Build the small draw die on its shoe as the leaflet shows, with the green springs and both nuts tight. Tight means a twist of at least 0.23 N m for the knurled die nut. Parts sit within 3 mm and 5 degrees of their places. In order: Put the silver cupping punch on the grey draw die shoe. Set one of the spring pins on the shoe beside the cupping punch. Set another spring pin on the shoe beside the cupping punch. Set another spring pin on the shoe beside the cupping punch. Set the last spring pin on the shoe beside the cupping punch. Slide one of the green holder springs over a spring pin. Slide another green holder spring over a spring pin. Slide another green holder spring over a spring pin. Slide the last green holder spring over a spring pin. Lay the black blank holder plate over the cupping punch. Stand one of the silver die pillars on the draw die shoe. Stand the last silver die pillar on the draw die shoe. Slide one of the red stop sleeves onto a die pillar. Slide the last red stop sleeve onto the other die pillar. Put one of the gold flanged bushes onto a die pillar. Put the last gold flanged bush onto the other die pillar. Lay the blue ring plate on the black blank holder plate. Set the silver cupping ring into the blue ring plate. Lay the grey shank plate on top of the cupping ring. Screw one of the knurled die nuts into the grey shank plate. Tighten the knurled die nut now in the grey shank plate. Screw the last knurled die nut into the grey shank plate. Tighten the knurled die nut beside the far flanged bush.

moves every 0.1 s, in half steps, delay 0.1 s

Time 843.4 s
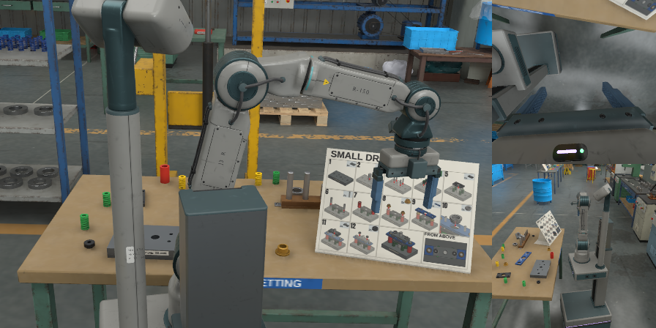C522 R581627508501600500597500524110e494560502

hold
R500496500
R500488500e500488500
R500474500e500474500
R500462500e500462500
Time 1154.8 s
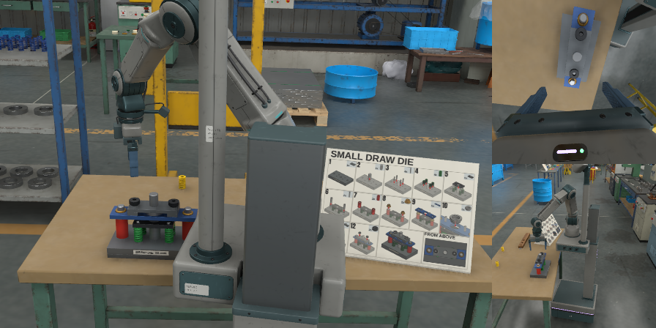C522 R423642592500600500524500403110e468534533

done
